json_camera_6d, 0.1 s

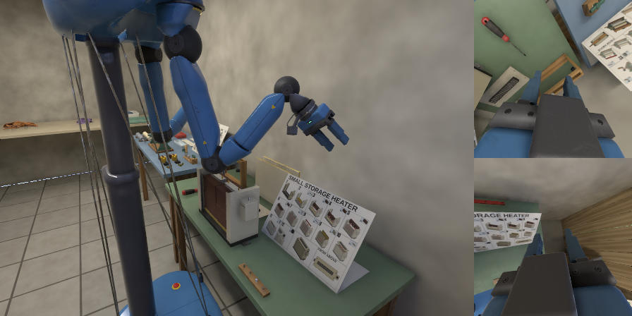R 303 -46 759, 71 70 12, 45 -31 -84, 47. L -223 -145 1572, 12 82 56, 28 -57 77, 46. Base. Camera 708, 0 -95 -32
{"right": {"position": [0.303, -0.046, 0.759], "rotation": [0.548, -0.644, 0.534, 0.449, -0.312, -0.837], "gripper": 0.047}, "left": {"position": [-0.223, -0.145, 1.572], "rotation": [-0.953, -0.062, 0.297, 0.278, -0.570, 0.773], "gripper": 0.046}, "base": [0.000, 0.000, 0.000]}

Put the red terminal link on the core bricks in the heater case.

{"right": {"position": [0.304, -0.046, 0.759], "rotation": [0.548, -0.644, 0.534, 0.449, -0.312, -0.837], "gripper": 0.047}, "left": {"position": [-0.223, -0.145, 1.572], "rotation": [-0.953, -0.062, 0.297, 0.278, -0.570, 0.773], "gripper": 0.046}, "base": [0.018, -0.049, 0.002]}
